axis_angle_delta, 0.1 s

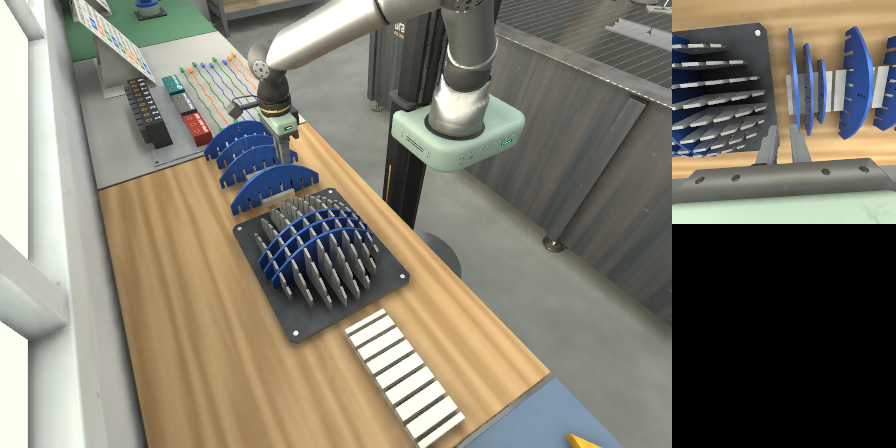R -17 -492 147, 1 0 -100, -100 -1 -1, 16. Base. Camera 662 -721 674, -59 32 -74, 49 87 -2

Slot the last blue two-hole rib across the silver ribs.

position: -2.1 0.2 -0.2; rotation: 0.27 0.93 -0.24 0.3
